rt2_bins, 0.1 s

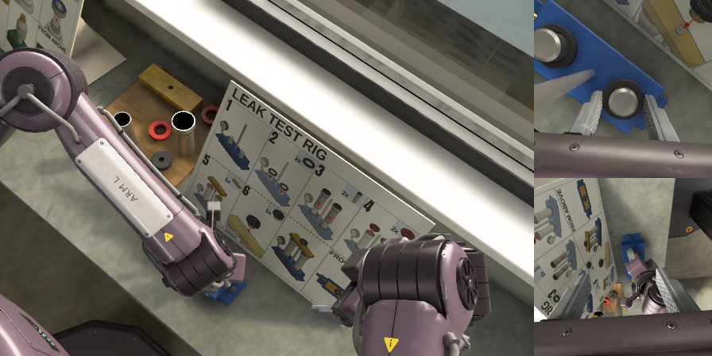R 421 -301 334, 1 34 -94, -100 3 0, 75. L 392 -105 55, 17 11 -98, 54 -84 0, 46. Base. Camera 196 -275 970, 40 21 -89, 61 -79 10

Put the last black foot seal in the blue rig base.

0 128 128 128 128 128 128 81 128 128 127 128 128 128 171 128 128 128
